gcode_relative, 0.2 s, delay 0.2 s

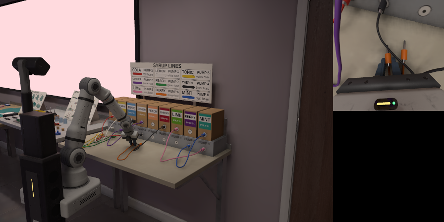R 575 -65 15, 52 9 -85, 17 -99 0, 17. Base. Camera -1031 -1123 639, 88 43 -20, 44 -90 0

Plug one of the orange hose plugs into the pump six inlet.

G91 G1 X-5.3 Y-0.3 Z10.9 A-0.3 B0.4 C0.0 S0.0
